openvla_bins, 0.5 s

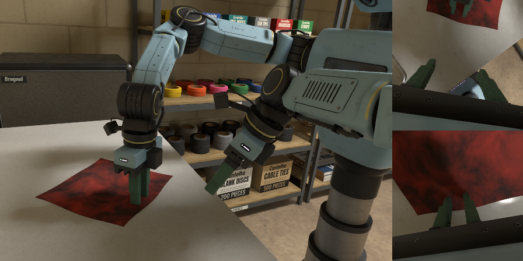R -122 138 639, -7 94 35, 36 -30 88, 22. L 46 88 576, -50 73 46, 36 -31 88, 81. Camera 370, 6 -94 -34

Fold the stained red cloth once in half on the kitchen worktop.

123 111 124 128 128 128 52 116 127 132 128 128 128 188
